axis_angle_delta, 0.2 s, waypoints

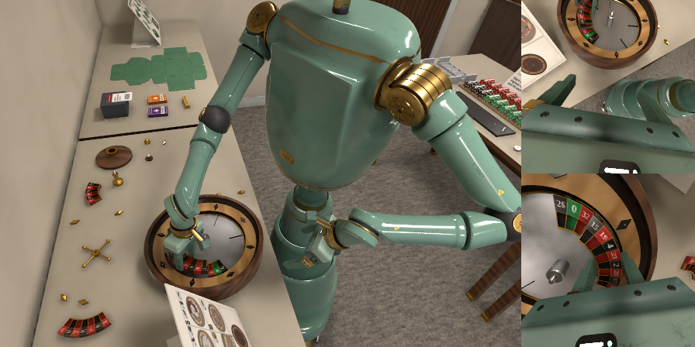R 492 -18 915, 12 5 -99, 91 39 13, 45. L 267 194 1026, 27 -58 -77, -90 -43 0, 110. Base. Camera 669 512 1754, -47 -56 -68, -78 62 3

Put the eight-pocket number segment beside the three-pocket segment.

right position: 0.1 0.0 -0.2; gripper: 3.5
left position: 0.0 0.0 0.0
base: 0.0 0.0 0.0
